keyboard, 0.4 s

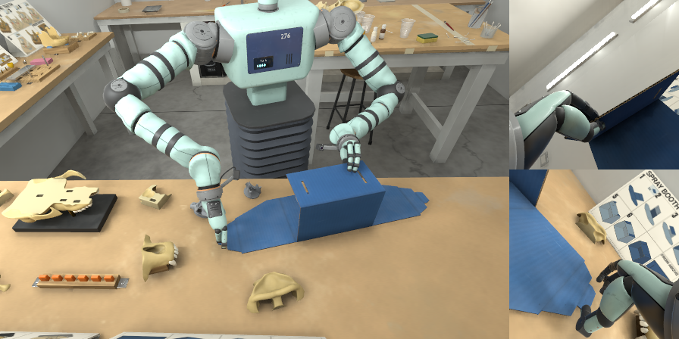R -114 642 445, -1 100 0, 21 0 -98, 30, tips 13 11 91, 13 70 92, 5 37 62. L 227 514 553, -18 30 -94, -9 94 32, 0, tips 16 -36 102, 16 -46 104, 4 -49 106. Base. Camera 655, -3 67 74, 100 4 0

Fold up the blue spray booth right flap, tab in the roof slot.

R> f13 z3
